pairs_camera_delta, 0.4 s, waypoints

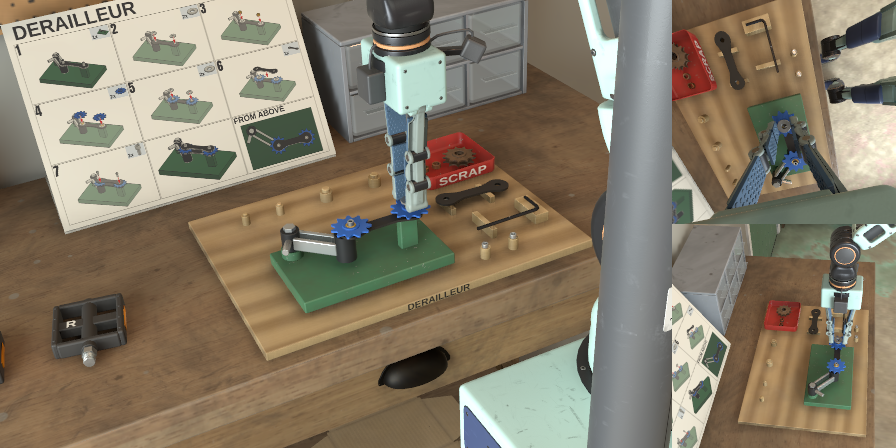R 88 -44 1108, 9 84 54, 40 46 -79, 22. Base. Camera 1555, -9 -84 -53

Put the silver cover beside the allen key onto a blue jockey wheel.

position x=+1 y=+3 z=+2 grip=-6 | base forward=+0 left=+0 turn_left=+0.0
